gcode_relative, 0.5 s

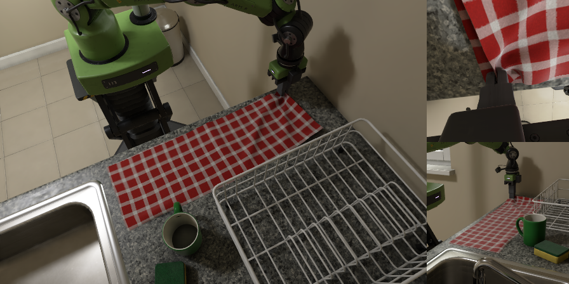R 347 448 941, 0 4 -100, 2 -100 -4, 2. Camera 772 44 1598, -47 17 -87, 43 90 -5

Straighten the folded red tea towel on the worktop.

G91 G1 X-1.6 Y3.9 Z-0.7 A-0.1 B0.1 C-2.0 S0.0
